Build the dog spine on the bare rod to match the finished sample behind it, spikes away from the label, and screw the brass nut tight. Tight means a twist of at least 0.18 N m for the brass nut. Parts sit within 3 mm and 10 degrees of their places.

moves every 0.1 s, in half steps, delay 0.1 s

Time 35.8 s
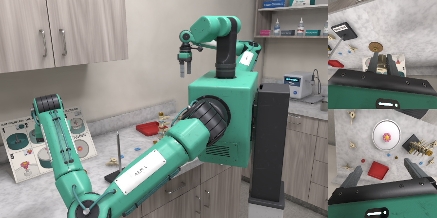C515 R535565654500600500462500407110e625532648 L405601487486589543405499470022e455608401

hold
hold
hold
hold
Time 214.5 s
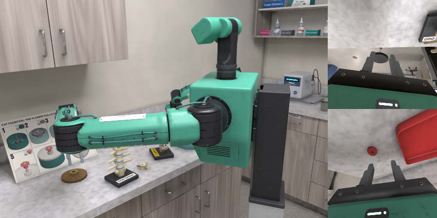C515 R515650712488584553403501476044e607568663 L409630513520589459590500543038e432572448

R526526525506504502500
R514512511
R506502502502500501500
hold
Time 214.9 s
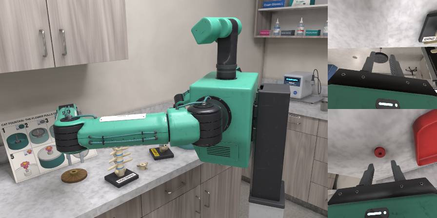C515 R520656717488582556402500478044e608569662 L409630513520589459590500543038e432572448

hold
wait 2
R498496496
hold
hold
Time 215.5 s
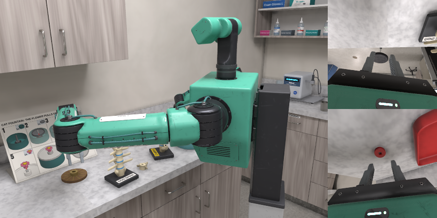C515 R520656716488582556402500478044e608569662 L409630513520589459590500543038e432572448

hold
R502500497
R502504497
R501506498
R500508500
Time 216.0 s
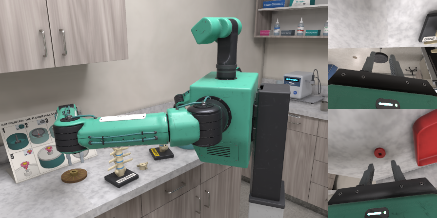C515 R520657716488582556402500478044e608569663 L409630513520589459590500543038e432572448

R500508500
R501508498
R504508498
R503508500
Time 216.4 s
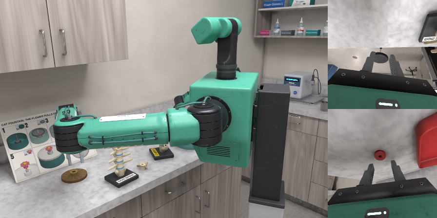C515 R520659717488582556402500478044e606570663 L409630513520589459590500543038e432572448

R501508498
R501508498
R503508500
R503508500
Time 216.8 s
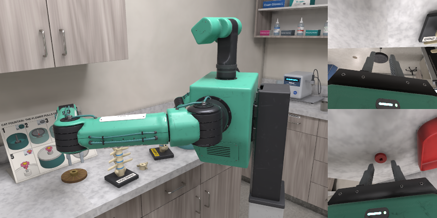C515 R520661717488582556402500478044e605570663 L409630513520589459590500543038e432572448

R501508498
R502506497
R501504496
hold
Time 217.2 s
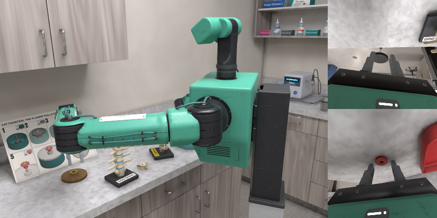C515 R520664717488582556402500478044e604570663 L409630513520589459590500543038e432572448

R500500497
R502498497
R502498497
R502498497
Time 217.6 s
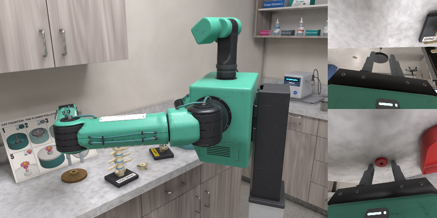C515 R520664717488582556402500478044e604570663 L409630513520589459590500543038e432572448

hold
R501500498
R501500498
hold
R502500497
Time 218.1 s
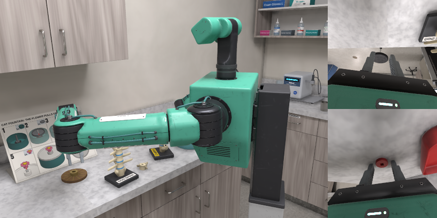C515 R520665717488582556402500478044e604570664 L409630513520589459590500543038e432572448

hold
R501496498
hold
hold
hold
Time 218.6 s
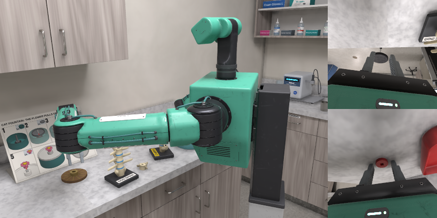C515 R520665717488582556402500478044e604570664 L409630513520589459590500543038e432572448

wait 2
R501498496500500500493
R502498497
R502498497500500500493
hold
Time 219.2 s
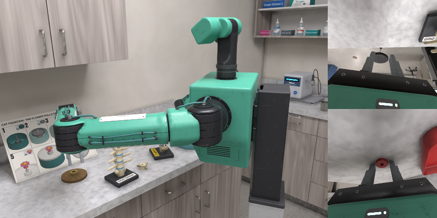C515 R520665717488582556402500478031e604570664 L409630513520589459590500543038e432572448

R500496497502500501493
hold
R501498498500500500493
hold
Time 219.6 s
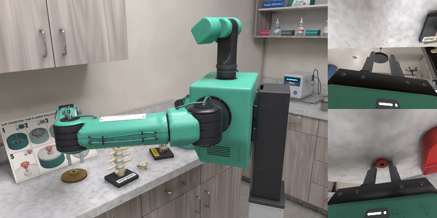C515 R520665717487582556402500478031e604570664 L409630513520589459590500543038e432572448

hold
R501476496e494486501
R496452495
R490424490500492500500
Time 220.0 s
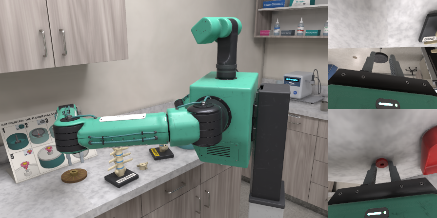C515 R520662717488582556402500478031e605568663 L409630513520589459590500543038e432571449

R482410484501482498500
R466406472500474500500
R454414458500468500500
R448424446500466500500
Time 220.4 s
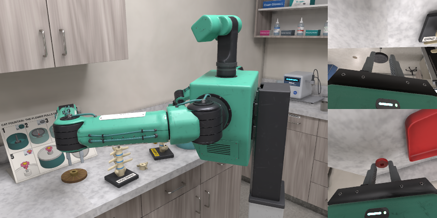C515 R515644713480582554406500465031e612568661 L409630513520589459590500543038e432571448

R446432439502466501500
R446438432502468501500
R451440425500468500500
R456442419498466499500
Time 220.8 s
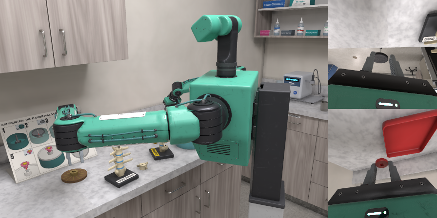C515 R503631700468582548418501443031e613567661 L409630513520589459590500543038e432571449

R457444415500466500500
R458448413500466500500
R457452415500466500500
R455452413499466502500
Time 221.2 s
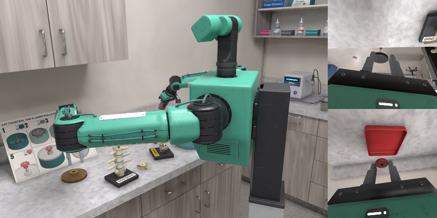C515 R494620682457582538434501425031e611566662 L409630513520589459590500543038e432571449

R455454413499468502500
R456458412500468500500
R456462412500468500500
R454466408500466500500e453480509
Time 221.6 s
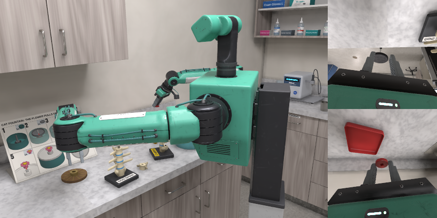C515 R485611665449582527454501411031e604564663 L409630513520589459590500543038e432571449

R452472404500466500500
R452476401500466500500
R455480401498466499500
R460482400498466499500e440476507
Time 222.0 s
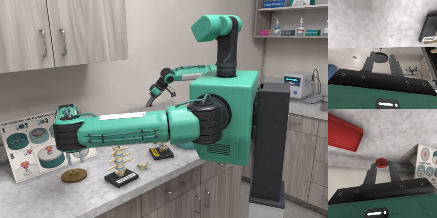C515 R475606645445582514477501403031e593560666 L409630513520589459590500543038e432571449

R463482399499468502500
R464482398499468502500
R467484395500466500500
R470484394500466500500
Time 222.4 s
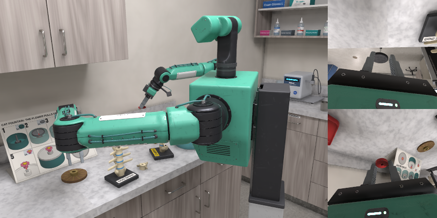C515 R467603624443582500501500400031e580556666 L409630513520589459590500543038e432572448

R472486394500466500500e426476494
R474488395500466500500
R477492395499466502500
R480496394499468502500e424486485
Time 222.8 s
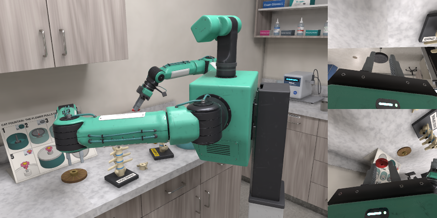C515 R460600602445582486525501403031e565551664 L409630513520589459590500543038e432572449

R481496396500468500500
R485496394500466500500
R489498392500466500500e419490474
R493500390499466502500
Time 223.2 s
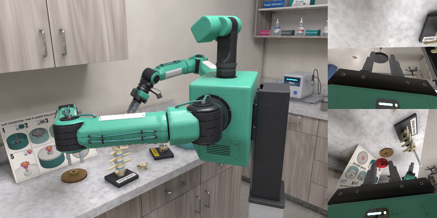C515 R457600580450582473548500412031e548548660 L409630513520589459590500543038e432572448

R495500391500468500500
R492500391498468499500e415492460
R486498396499472502500
R477502405499482502500
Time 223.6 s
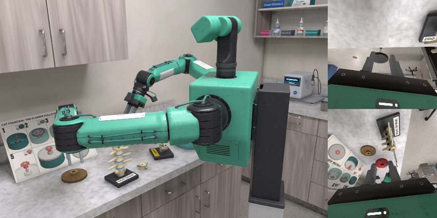C515 R454600558458582462567500426031e531546652 L409630513520589459590500543038e432571448

R469504419
R469506441e440496457
R475506463
R488502483
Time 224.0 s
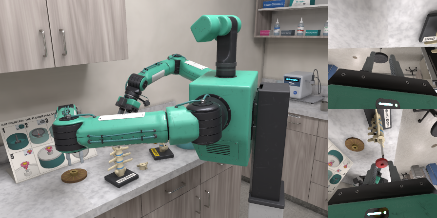C515 R448602543460582460571500429031e518545643 L409630512520589459590500543038e432571448

R498500496
hold
hold
hold
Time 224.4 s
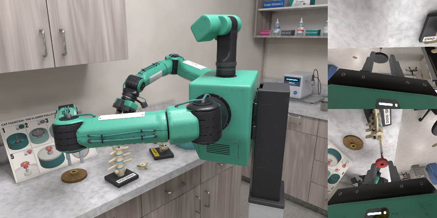C515 R447602542459582460570500429031e518546643 L409630512520589459590500543038e432571448

hold
R503500500
R504500501
R504500501
hold
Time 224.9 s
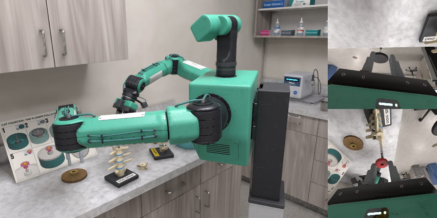C515 R447602542459582460570500429031e518546643 L409630512520589459590500543038e432571448

hold
R504502498
R505504496
R505504496
R505504496
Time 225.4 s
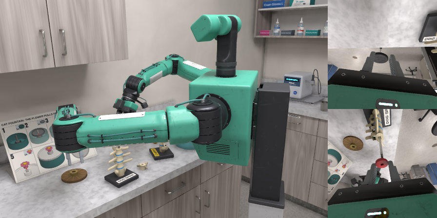C515 R447603541459582460570500429031e517546643 L409630512520589459590500543038e432571448

R504504498
hold
R501500498
hold
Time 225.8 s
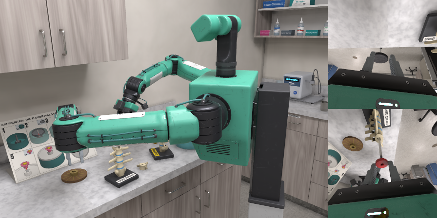C515 R447604541459582460570500429031e517547643 L409630512520589459590500543038e432571448

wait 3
R506500499
hold
R504502501
R503502500
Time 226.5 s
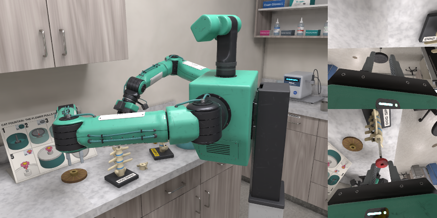C515 R448604541459582460570500429031e517547643 L409630512520589459590500543038e432571448

R503502500
R501504498
R503506500
R503508500
